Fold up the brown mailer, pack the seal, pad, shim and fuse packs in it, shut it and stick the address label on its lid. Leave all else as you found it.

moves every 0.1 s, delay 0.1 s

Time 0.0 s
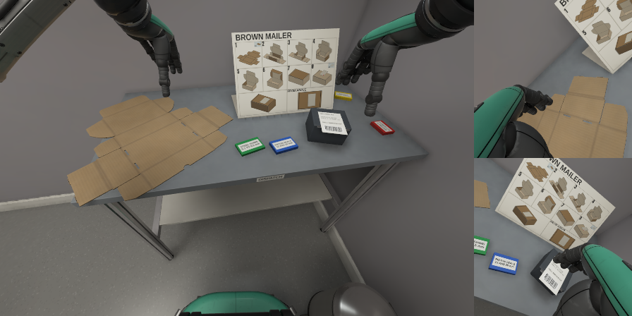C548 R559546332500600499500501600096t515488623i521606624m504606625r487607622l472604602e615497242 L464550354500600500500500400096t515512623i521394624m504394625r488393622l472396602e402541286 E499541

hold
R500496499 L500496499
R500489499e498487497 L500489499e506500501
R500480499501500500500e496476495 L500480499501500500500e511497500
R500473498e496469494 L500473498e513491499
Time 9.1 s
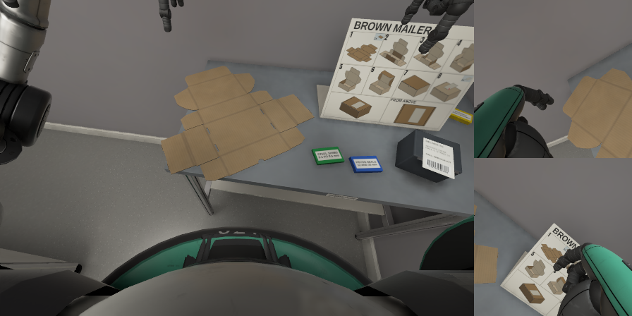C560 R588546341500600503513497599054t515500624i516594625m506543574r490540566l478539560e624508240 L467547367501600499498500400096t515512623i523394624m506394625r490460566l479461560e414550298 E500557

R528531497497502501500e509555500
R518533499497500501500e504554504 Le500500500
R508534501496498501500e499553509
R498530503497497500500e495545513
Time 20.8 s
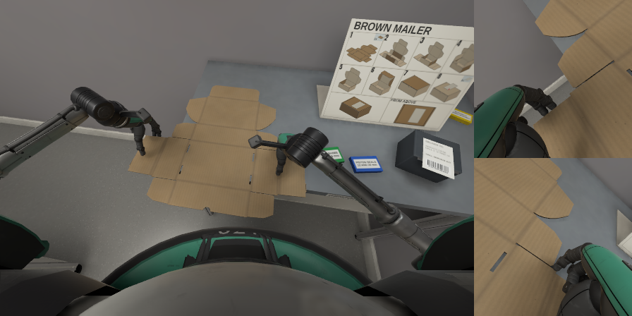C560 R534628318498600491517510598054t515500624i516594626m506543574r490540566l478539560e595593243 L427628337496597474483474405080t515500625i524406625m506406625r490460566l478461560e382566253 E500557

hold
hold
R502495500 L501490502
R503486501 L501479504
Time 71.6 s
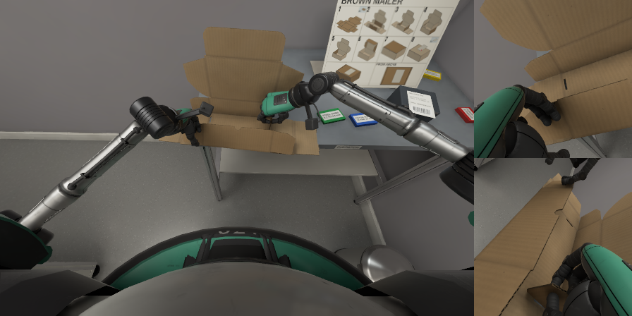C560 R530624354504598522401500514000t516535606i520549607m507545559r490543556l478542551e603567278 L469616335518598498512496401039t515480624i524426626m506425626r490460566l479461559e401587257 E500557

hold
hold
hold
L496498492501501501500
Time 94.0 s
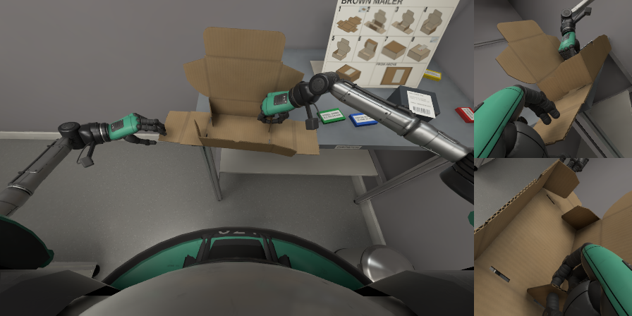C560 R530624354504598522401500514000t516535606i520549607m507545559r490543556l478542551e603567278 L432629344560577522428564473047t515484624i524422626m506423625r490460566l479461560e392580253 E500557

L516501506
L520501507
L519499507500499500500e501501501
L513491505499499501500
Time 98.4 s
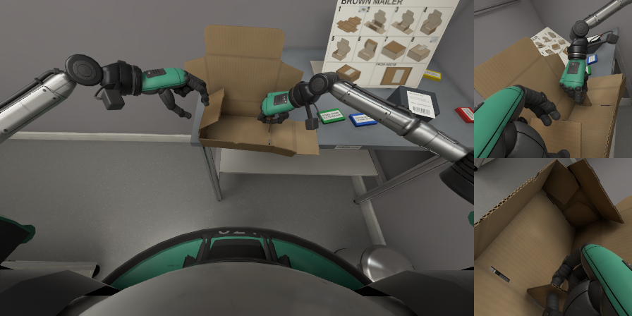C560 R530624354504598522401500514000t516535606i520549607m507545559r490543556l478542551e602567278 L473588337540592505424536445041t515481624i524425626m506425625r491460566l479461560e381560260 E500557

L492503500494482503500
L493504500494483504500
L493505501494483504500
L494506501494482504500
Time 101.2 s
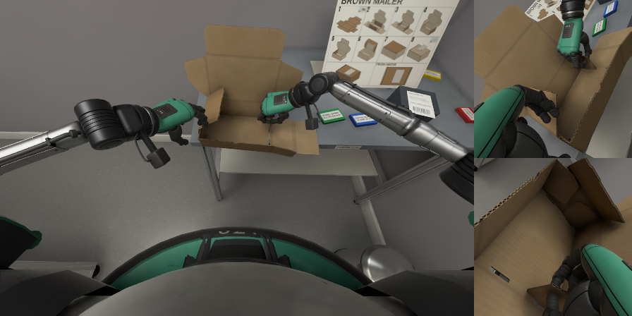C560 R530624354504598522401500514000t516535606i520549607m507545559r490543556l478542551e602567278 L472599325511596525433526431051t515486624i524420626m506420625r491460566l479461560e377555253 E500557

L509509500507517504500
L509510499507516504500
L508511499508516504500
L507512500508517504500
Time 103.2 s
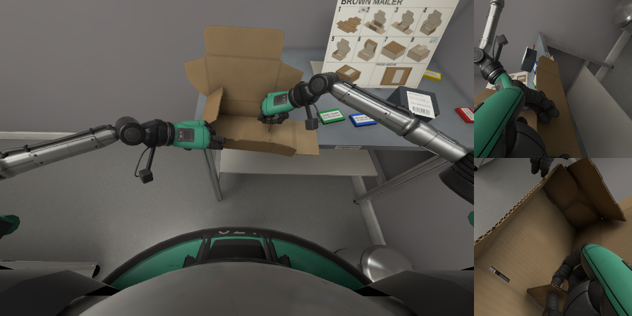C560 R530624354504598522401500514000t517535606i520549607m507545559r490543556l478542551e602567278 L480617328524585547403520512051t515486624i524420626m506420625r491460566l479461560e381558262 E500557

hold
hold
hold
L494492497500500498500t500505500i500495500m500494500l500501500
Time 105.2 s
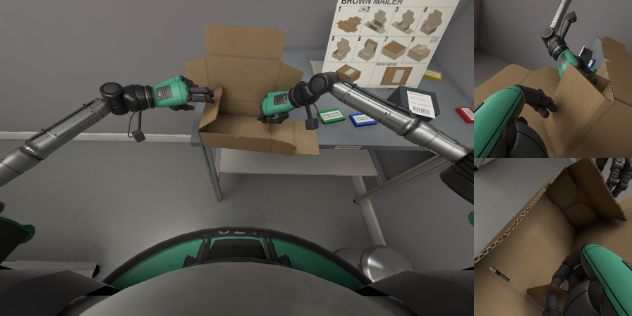C560 R530624354504598522401500514000t517535607i520549607m507545559r490543556l478542551e602567277 L473603358552569550417556510071t515496624i524410626m506410625r491460566l479461560e390570266 E500557

hold
L510510501501500504500t500499500i500501500m500501500
L520519500501500508500t501495500m500502500r500500499l500500499
L520522500501500510500t501491500i500503500m500504500r500500497l500500497
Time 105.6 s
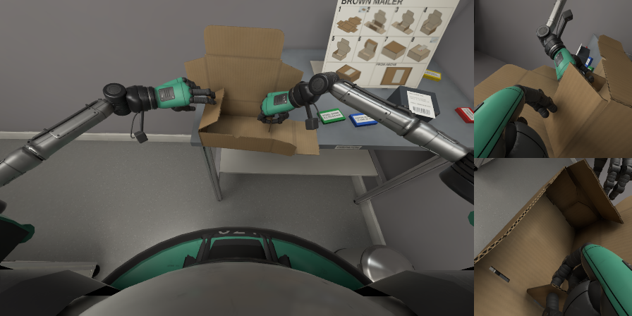C560 R530624354504598522401500514000t517535607i520549607m507545559r490543556l478542551e603567278 L475605358550570551416552511070t515495624i523411626m506410625r491460566l479461560e390570266 E500557

L513518501501500511500t500498500m500502500r499500500l500501500
L507513502501500511500t500498500m500502500
L505509502501500511500t500494500i500504500m500504500r500499500l501500500
L505509502500500511500t500487499i500507500m500507499r500500497l501499497
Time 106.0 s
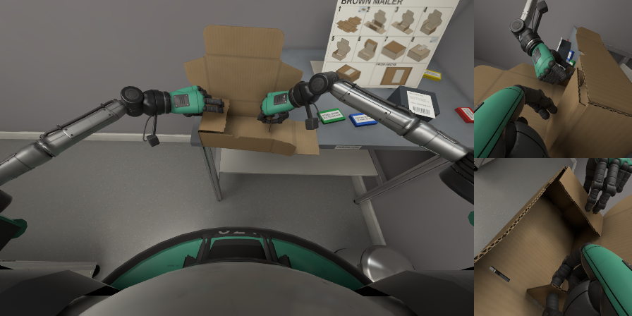C560 R530624354504598522401501514000t517535607i520549607m507545559r490543556l478542551e602567278 L479612357539575553409539512062t515490624i523413625m506414625r490460566l478461559e392569270 E500557

L505508502501500511500t501480497i500511499m500510498r500500497e498486511
L504510501501500514500t501488499i500508500m500506499r500500497l501500497e499483513
L504512501501500516500t502485498i500510499m500506499r500500497l500500498e501483515
L504511502501501515500t504485498i500510499m500505500l500500498
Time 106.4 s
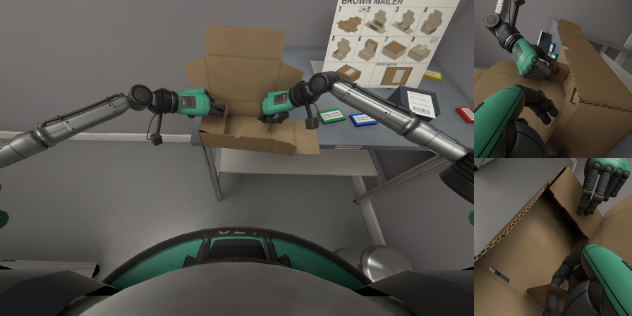C560 R530624354504598522401501514000t517535607i520549607m507545559r490543556l478542551e603567278 L480615357525580555403522512046t513482624i523419625m506423624r490460562l479461556e391564274 E500557

L503510502501501512500t503491499i500505500m500503500
L503509501500500510500t501498500i500499500m500498500r500500501l501500500
L503509501500500510500t502502501i501499501m500498502r500500506l500501505
L502509502500500509500t502497500i501502500m500501501r500499505l500500504
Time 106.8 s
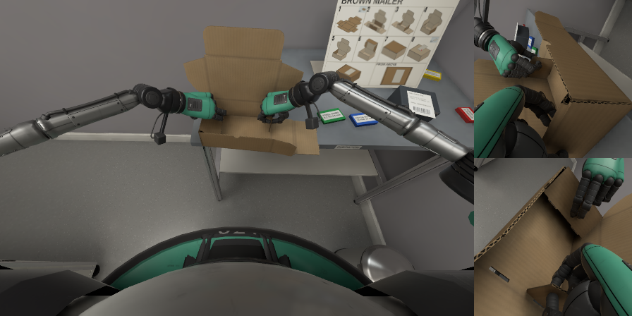C560 R530623354504598522401500514000t517535607i520549607m507545559r490543556l478542551e602567278 L479617357511582556401505513042t513481624i523422625m506425624r490460561l479461555e392559278 E500557

L501508502500500509500t502490499i500506500m500504500r500499500l500500501
L500507502500500509500t501483497i500509499m500507498r500500497l501500497
L500506502501500509500t502480495i500509498m500508497r500500497l501500497
L500506502501500508500t503472491i499512497m499510496r500500497l501499498
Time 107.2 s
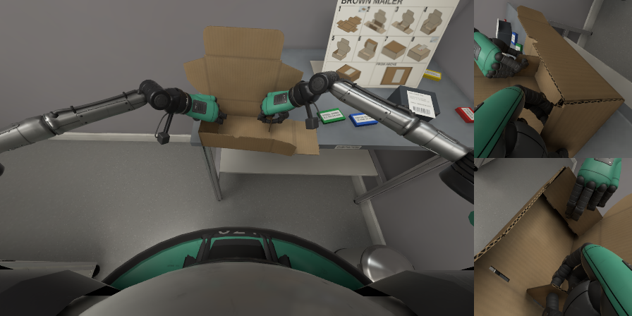C560 R530623354504598522401501514000t517535607i520549607m507545559r490543556l478542551e602567278 L479620357501582557401492513033t514477624i523426625m506431624r490460562l479461556e394558281 E500557

L501506502500500507500t504476493m499506498r500500497l500499498
L502506501500501507500t504477493i499511498m500507499l500500498
L503507501500501507500t505475492i499511498m500508499r500499497l500500498
L502508502500500507500t506470488i499514497m500510497l500499498e505498506
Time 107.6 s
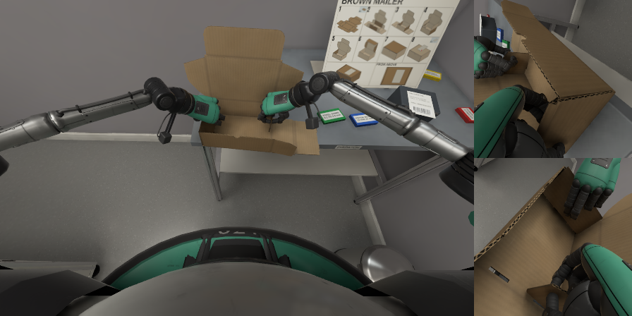C560 R530623354504598521401500515000t517535607i520549607m507545559r490543556l478542551e603567278 L477621357492580559403481513020t513470622i523433624m506437622r491460559l479460554e395558283 E500557

L501509502500500507500t506468487i499514496m500511496
L500509502500500507500t506470488i499512497m500510497r499499498l500499499
L500510502499500506500t506468487i499513497m500511497l500499499
L499510502499500505500t506468486i499512496r499499499
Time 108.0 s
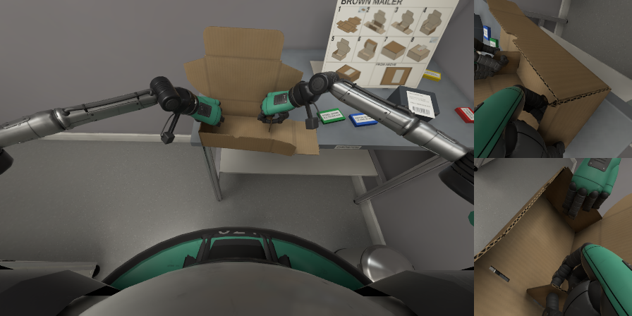C560 R530624355504598522401500514000t517535607i520549607m507545559r490543556l478542551e602567278 L477622358485578561405473512016t513469623i523436624m506440622r490458557l478459552e397557285 E500557

L499510502499500505500t505469487i499510497m499509497r500498499
L498511502499500505500t505472488i499509497m499508497
L498511502499500504500t505473489i499508497m500506497
L498510502498500503500t505475490i499507498m500505498
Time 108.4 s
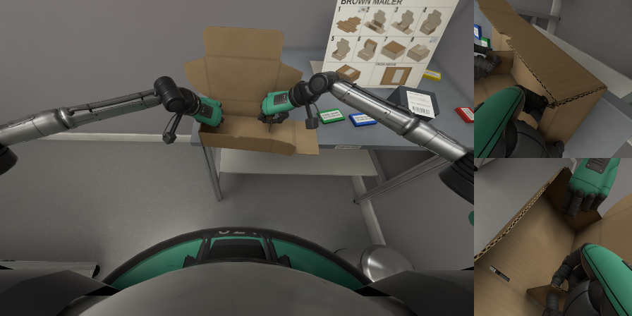C560 R530623355504598522401500514000t517535607i520549607m507545559r490543556l478542551e602567278 L476622358481577561406467512013t513467622i523438624m505442621r490457556l478458551e398557286 E500557

L498509502498500502500t505476491i499506498
Lm500504499
hold
L498510502499500501500t505473488i500509497m500507498
L498512502501501501500t505468485i499511496m500509497
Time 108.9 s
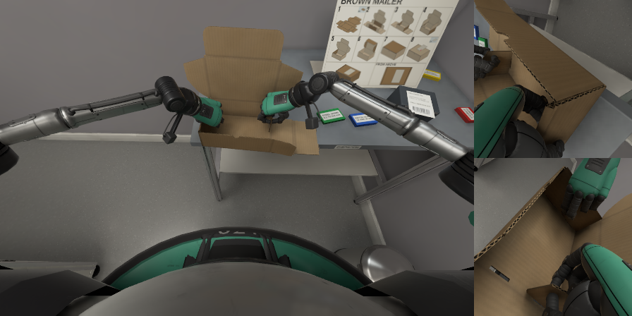C560 R530623354504598522401500514000t517535607i520549607m507545559r490543556l478542551e602567278 L476622358480576561407466512012t513467622i522438623m505441621r490457556l478458551e398557286 E500557

L497513501503502501500t506467484i499511496
L497513501t506465483i499513496m500512496
L497512502500500501500i499514495
hold
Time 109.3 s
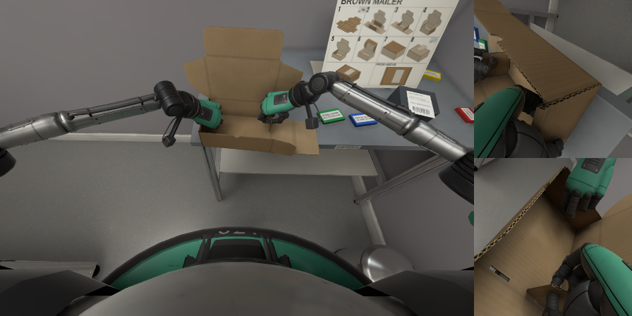C560 R530623355504598522401500514000t517535607i520549607m507545559r490543556l478542551e602567278 L476623358482574565407466512008t513465622i523441623m505444621r490457556l478458551e397558285 E500557

hold
L499511502498500502500t506469485i498511496m500509497
L500513502494498506500t505473488i499508497m500506498
L501516503490496510500t505476491i499506499m500505499
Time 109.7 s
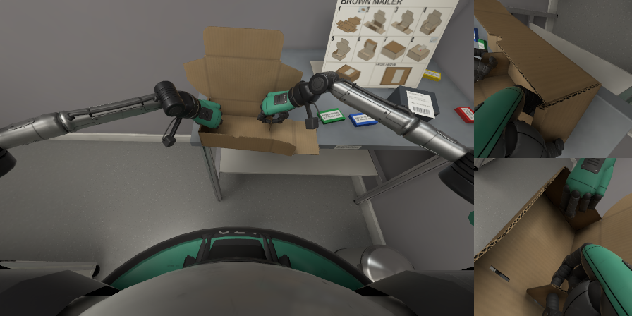C560 R530623355504598522401500514000t517535607i520549607m507545559r490543556l478542551e602567278 L476623358481574565407465512007t513465622i522442623m505444621r490457556l478458551e397558285 E500557

L501517502491496509500t504479492i500505499m500504499
L501517502t504481493i500504499m500503499
R502518498 L500518501t503483494i500504499m500502499
L500518501i500503500m500502500
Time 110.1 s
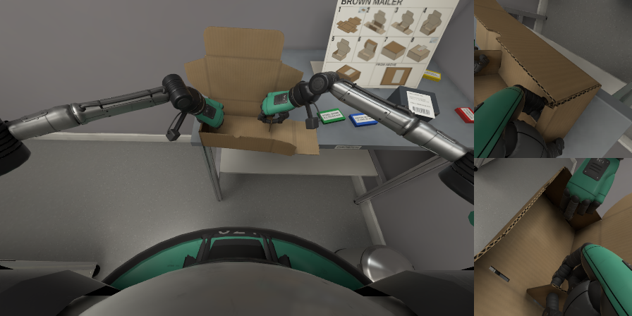C560 R530624355504598522401500515000t517535607i520549607m507545559r490543556l478542551e602567279 L476624358474577558409460513007t514465622i522441623m505444621r490457556l478458551e402557289 E500557

L500519501t503484495
L501519502t503485495i500503499m500502500
L501519502
hold
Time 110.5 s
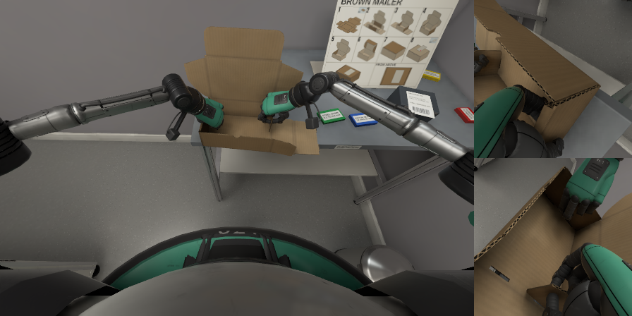C560 R530624355504598522401500515000t517535607i520549607m507545559r490543556l478542551e602567279 L476625358474578557409460513008t514465622i522441624m505444622r490457556l478458551e402557290 E500557

hold
L500518502500498500500t503488497i500502500m500501500
L498518501500498495500t503489497i500501500m501500500
L495517501499498491500t502490498
L494516500499498490500t503491498m500499500
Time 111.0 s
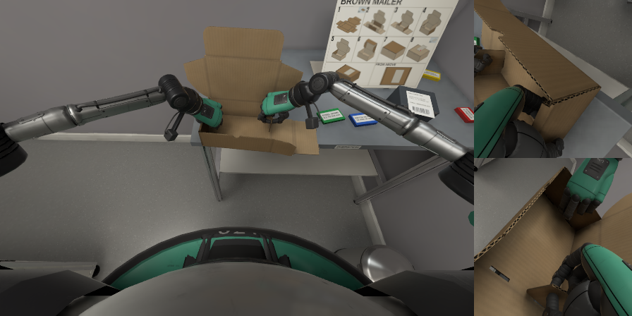C560 R530623355503598521401500514000t516535607i520549607m507545559r490543556l478542551e602567278 L475625358478580556407466513008t514464622i522440624m506443623r490457556l478458551e400558288 E500557

L494515500500498492500i500501500
L493518501t503491498r500501500
L493519501
R501519499 L493521501
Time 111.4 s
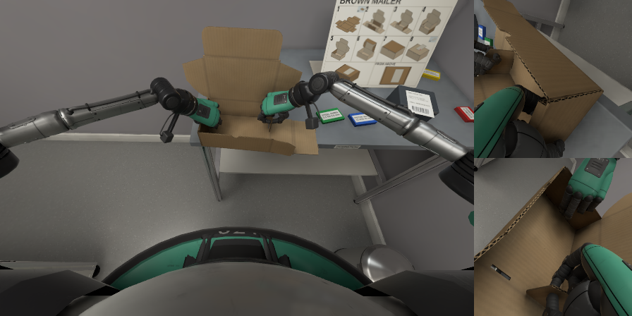C560 R530623355503598522401500514000t516535607i520549607m507545559r490543556l478542551e602567278 L475625358485582555404474513010t514467623i522440624m506443622r489456556l478458551e397558286 E500557

Lm500499501
L492522501t502491498i501500500
hold
hold
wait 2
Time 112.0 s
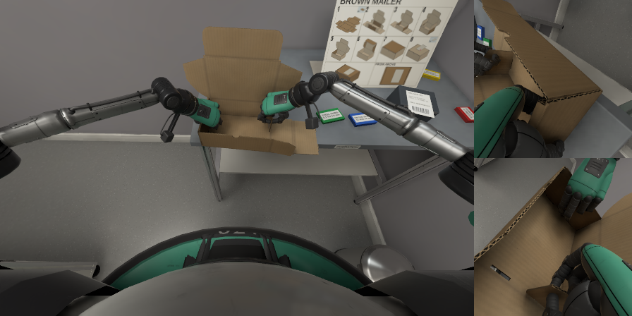C560 R530624355503598522401500514000t516535607i520549607m507545559r490543556l478542551e601567279 L475625358485582555405473514011t513467623i523440624m506442623r489456556l478458551e398558286 E500557

L493522501501498500500t504481493i499505498m500505497r501501501l500500501
L495521502502497505500t506469485i498511495m500511494
L497521502503497508500t507465483i498513495m500512494
L500520502503498510500i498512495r500501500l501500500
L501520501503497509500l501500499
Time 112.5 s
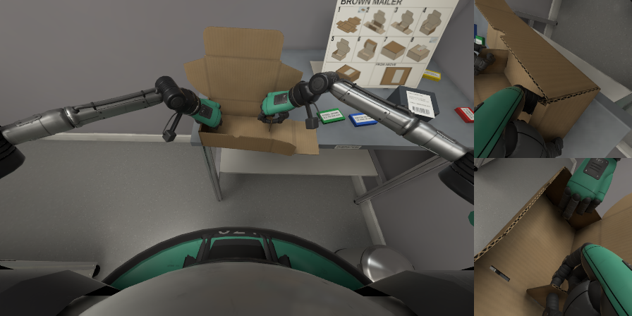C560 R530624355504598522401500514000t517535607i520549607m507545559r490543556l478542551e602567279 L475625358480581556406468513006t514463622i523441623m507443622r490456556l478458552e400558288 E500557

L501521501
L501521501502496506500t505469484
hold
L501520501
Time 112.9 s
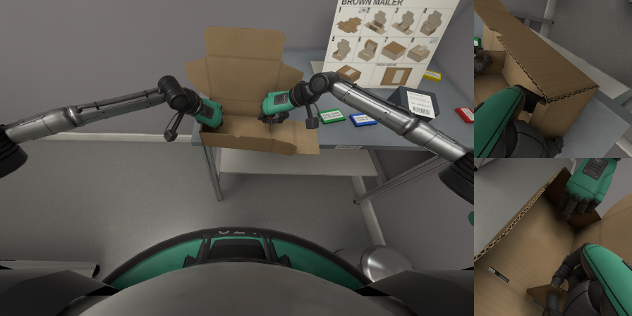C560 R531624355503598522401500515000t517535607i520549607m507545559r490543556l478542551e603567279 L476625358479579557407465514006t514462622i523440624m507442622r490457556l478458551e401558288 E500557

hold
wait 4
L501519501502496510500t504475488i499510496m498509496
L500519500502495515500t504479491i499508497m498507497
L499518500503495518500t503483494i499507498m499506499
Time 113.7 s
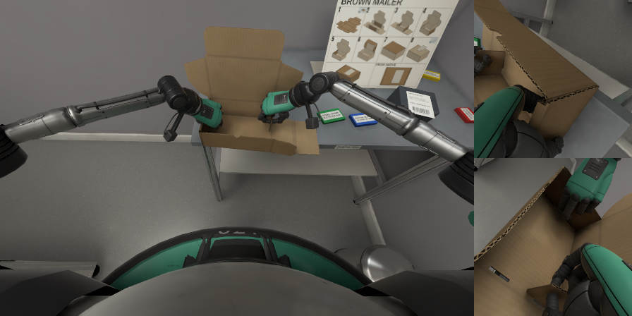C560 R531624355503598522401500515000t517535607i520549607m507545559r490543556l478542551e603567279 L476625358478579557408464514007t514462621i523440624m507442622r490457556l478458551e401558288 E500557

L499518500504494520500t503486495i499507498m500506499
L498519500504494519500t502488496
Lt502489497i499508498m500507498
Lt502489498m500507498
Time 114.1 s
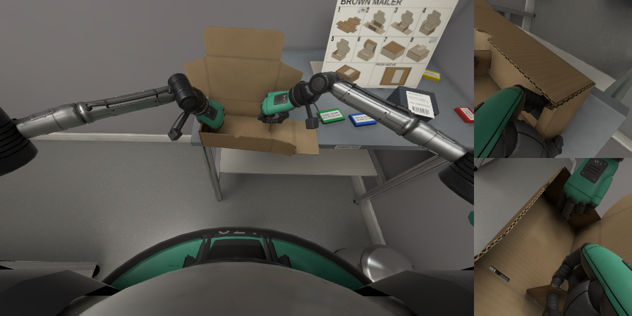C560 R530624355503598522401500515000t517535607i520549607m507545559r490543556l478542551e602567279 L475625358466574558414451513011t515462621i523435625m506438624r490457556l478458551e404558291 E500557

Lt502490498i500509498
Lt502492499i500507499m500506499
Lt502497501i500504500m500503500r500500501l500500501
Lt501500501i500503499m500502500r500501502l500501502
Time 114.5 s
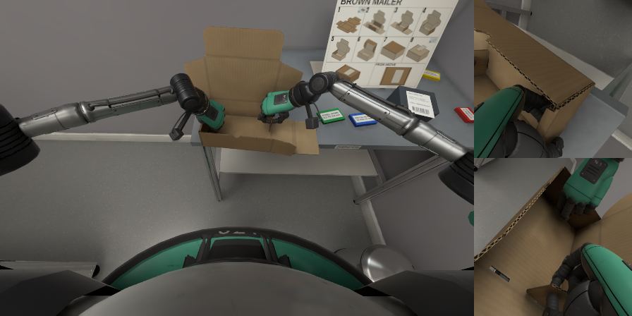C560 R530624355503598522401500514000t517535607i520549607m507545559r490543556l478542551e602567279 L475624358465573558415449512014t514465622i523434625m506437624r490457556l478458551e404558292 E500557

Lr500501503l501501503
hold
Li500504500r500501502l501501502
hold
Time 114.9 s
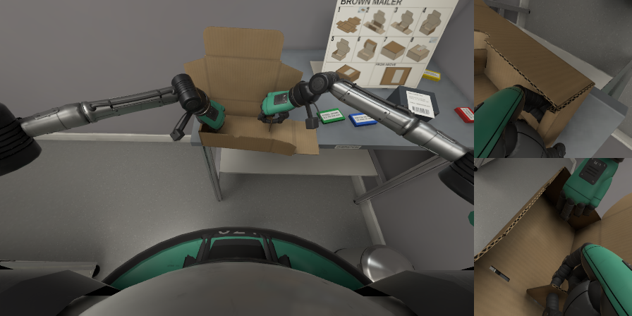C560 R530624355503598522401500514000t517535607i520549607m507545559r490543556l478542551e602567279 L475625358463573558415448511022t513471623i523433625m506436624r490458559l479459554e405558292 E500557

hold
L497519502504497506500r500500501l500500501
L498518503508497506500
L498517504512497505500r500500502
L498517505514497504500
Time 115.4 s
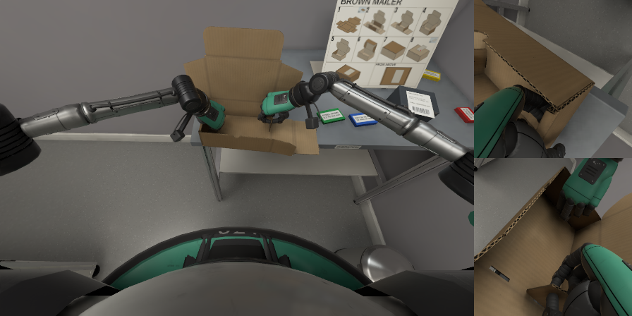C560 R530624355503598522401500515000t517535607i520549607m507545559r490543556l478542551e602567279 L474624358463571560416447510023t512472623i523432625m506436625r490459561l479460555e404558291 E500557

L498518505513497504500
hold
hold
L498520502
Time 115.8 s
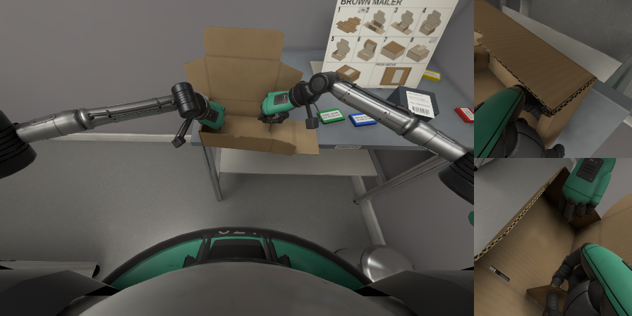C560 R530624355503598522401500515000t517535607i520549607m507545559r490543556l478542551e602567279 L475623360464565567415448504024t511472623i524431626m506435625r490459562l479460556e403559290 E500557

hold
hold
L498519502
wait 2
L498515502l500500501
L498510501504497504500
L499509501500496501500
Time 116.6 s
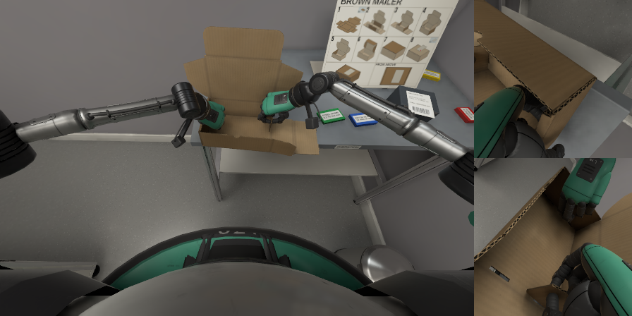C560 R530623355503598522401500514000t517535607i520549607m507545559r490543556l478542551e602567278 L474623359463565567415447504024t511472623i524431626m506435626r490459562l478460556e403558290 E500557

L500509500496496497500
L501508499493496494500
L502507499492497493500
L502506500495498496500
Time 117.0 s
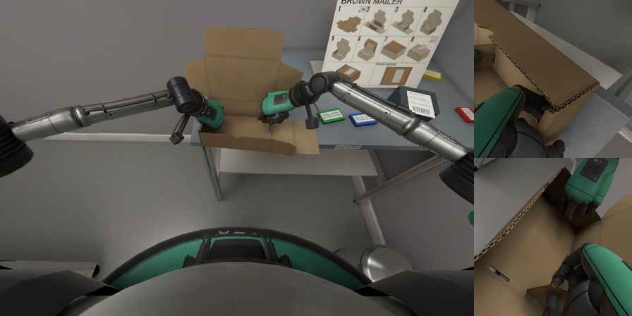C560 R530623354503598522401500514000t517535607i520549607m507545559r490543556l478542551e602567278 L475624358467573559411454507017t514467623i523434625m506438625r490459562l478460557e402558289 E500557

R503518498 L502505501498498499500t500497500i500502499r500501501
hold
hold
Lt500497500
hold
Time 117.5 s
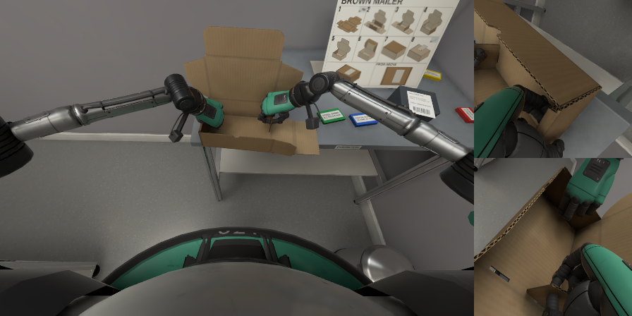C560 R530623354503598521401500514000t517535607i520549607m507545559r490543556l478542551e603567278 L475624357468576556410457507015t513466623i523435625m506438624r490460563l478460557e402558289 E500557

hold
L501501502t500497499
L501497502
L501497502m500501500
Lt499499500i500502500
Lt499499500i500502500m500501500r500500499
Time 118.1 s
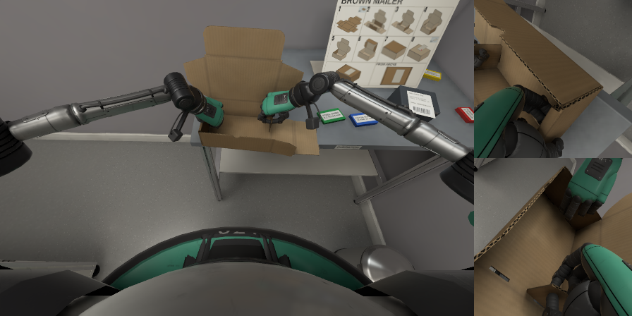C560 R530623354503598521401500514000t517535607i520549607m507545559r490543556l478542551e602567277 L475623357468576556410457507013t513464622i523435625m506439624r490460563l478460557e402558289 E500557

Lt499497499i500503499m500502499
Lt500495499i500504499m500503499l501500499
Lt500495499i500504499m500504499r500499499
Lt501494499i500505500
Lt501493498i499506499m500505498r500499499l500500499
Lt501491497i499507498m500506498r500500499
Lt500490497i499508498m500507498
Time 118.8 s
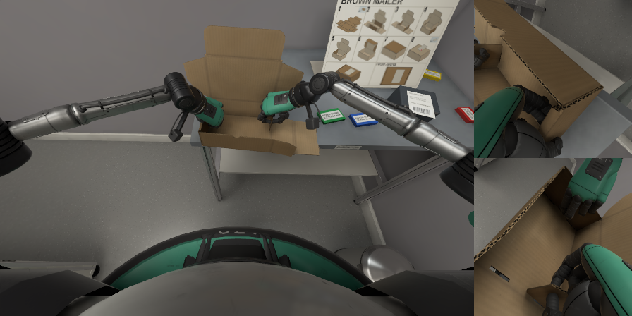C560 R530623354503598521401500514000t517535607i520549607m507545559r490543556l478542551e602567278 L475623357468576556410457507010t512462622i524437625m506439625r490459561l479460555e402558289 E500557

Lt501489496m500508497r500500499
Lt501488496i499508498l500499499
L499502502500500501500t501487495m499509496
Lt501486495i499509497
Lt501485494m499510496
Lt501484494i498510497r500500499
Lt501483493m500511495
Lt502482492i498511496
Lt502481492m500512495
hold
Lt501479491i499512496m499513494r499499499l500500499
L499504502t501478490
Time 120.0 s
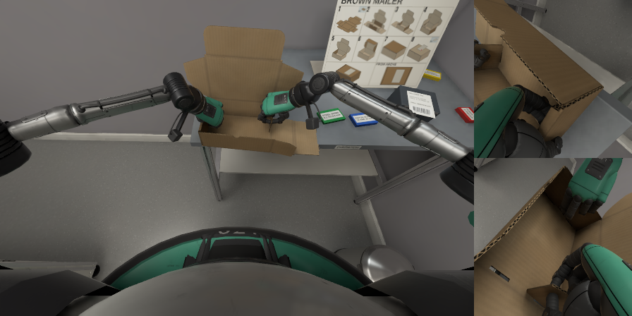C560 R530623354503598521401500514000t517535607i520549607m507545559r490543556l478542551e602567278 L475623357469576557410458507008t513462622i523438625m507440625r490459560l478459554e401558288 E500557

L499508502t502477490i498513496m499514494r500499498l500500499
L499511502t502476489l500499498
L499513502t502477490i498512496m499513494r500499498
L499515502t502478490i498511496
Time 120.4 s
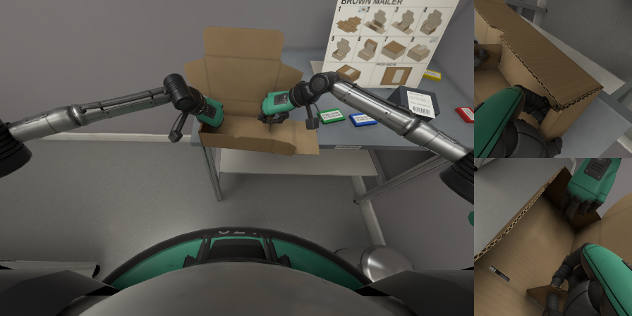C560 R530624354503598522401500514000t517535607i520549607m507545559r490543556l478542551e602567278 L475623357469576557409458507008t512462622i524438625m506440625r490458558l478459553e401558289 E500557

L499517502t506478491i498511496m500511495
L498518502r500500499
L498519502t506478492m500509496
hold
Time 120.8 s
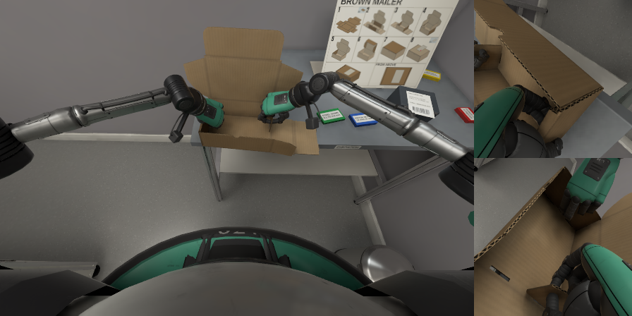C560 R530624355503598522401500514000t517535607i520549607m507545559r490543556l478542551e602567278 L475624358470576557409459507008t512464622i523440624m506442624r490457556l478458551e402559289 E500557

L498520502
R501518499
hold
hold
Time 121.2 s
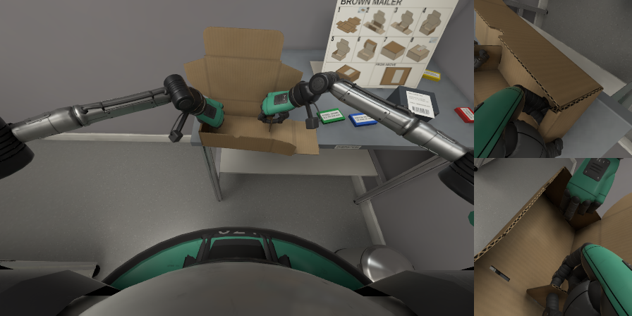C560 R530624355503598522401500514000t517535607i520549607m507545559r490543556l478542551e602567279 L475624358470577557409459508008t512464622i523440624m506442623r490457556l478458551e402559289 E500557

hold
R501506503498500500500
R502508502497500500500
R502506503
R503502504t503517490i503488490m500500502
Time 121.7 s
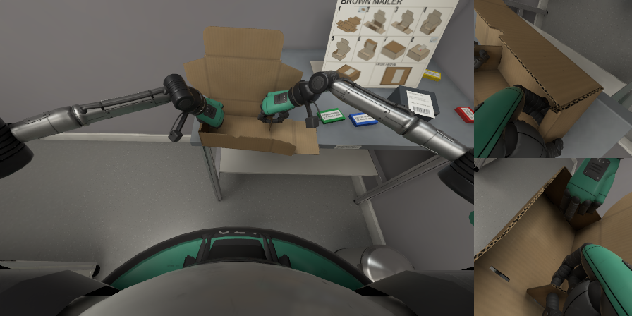C560 R530623355504598521401501514000t517535607i520549607m507545559r490543556l478542551e602567279 L475624358470577556409459508008t513464623i523440624m506442623r490457556l478458551e402559289 E500557

R502501505t501506497i501495497m500500501
Rt500499500i500501500
Rt500498500
Rt500498500i500502501
